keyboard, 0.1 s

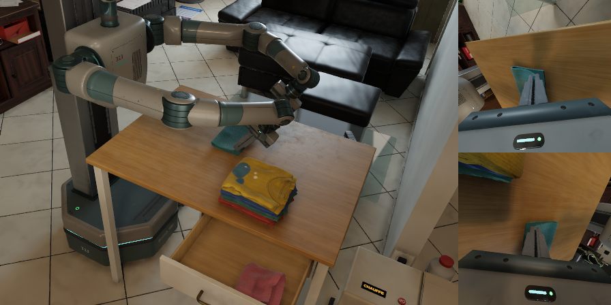R 104 934 1226, -48 82 32, -74 -57 37, 3. L 204 935 1431, -59 81 8, 74 57 -37, 4. Base. Camera 1728, 5 62 78, 100 -7 0

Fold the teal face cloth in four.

R> x3 L> z2
